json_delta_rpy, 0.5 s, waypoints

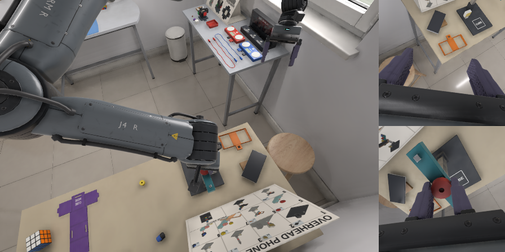R 313 -418 233, 1 1 -100, -91 -41 -1, 32. L 374 82 334, 15 -71 -69, -98 -21 0, 94. Base. Camera 407 -561 818, -34 39 -86, 85 51 -10

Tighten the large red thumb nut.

{"right": {"position": {"x": 0.3, "y": -0.8, "z": 0.0}, "rotation": {"roll": -0.2, "pitch": 0.2, "yaw": -66.6}, "grip": 0.23}, "left": {"position": {"x": 0.0, "y": -0.2, "z": 0.0}}, "base": {"forward": -0.1, "left": -0.2, "turn_left": 0.0}}
